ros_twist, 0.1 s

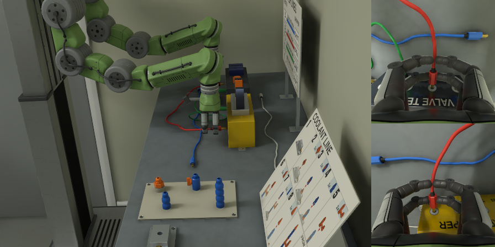R 542 -273 900, -2 0 -100, 4 100 0, 0, tips 18 -9 130, 18 7 130, -18 12 129, -18 -13 129. L 542 141 900, -3 0 -100, -3 100 0, 0, tips 19 9 130, 18 -7 130, -18 -13 129, -18 13 129. Base. Camera 593 -1754 1649, -8 90 -43, 100 6 -8

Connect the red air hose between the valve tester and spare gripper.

right_twist: {linear: {x: 0.017, y: -0.008, z: -0.017}, angular: {x: 0.00, y: 0.00, z: 0.00}}
right_gripper: {position: 0.000}
right_thumb: {thumb_x: 0.000, thumb_y: 0.000, thumb_z: 0.000}
right_index: {index_x: 0.000, index_y: 0.000, index_z: 0.000}
right_middle: {middle_x: 0.000, middle_y: 0.000, middle_z: 0.000}
right_ring: {ring_x: 0.000, ring_y: 0.000, ring_z: 0.000}
left_twist: {linear: {x: 0.013, y: 0.000, z: -0.010}, angular: {x: 0.00, y: 0.00, z: 0.00}}
left_gripper: {position: 0.000}
left_thumb: {thumb_x: 0.000, thumb_y: 0.000, thumb_z: 0.000}
left_index: {index_x: 0.000, index_y: 0.000, index_z: 0.000}
left_middle: {middle_x: 0.000, middle_y: 0.000, middle_z: 0.000}
left_ring: {ring_x: 0.000, ring_y: 0.000, ring_z: 0.000}
cmd_vel: {linear: {x: 0.000, y: 0.000}, angular: {z: 0.00}}
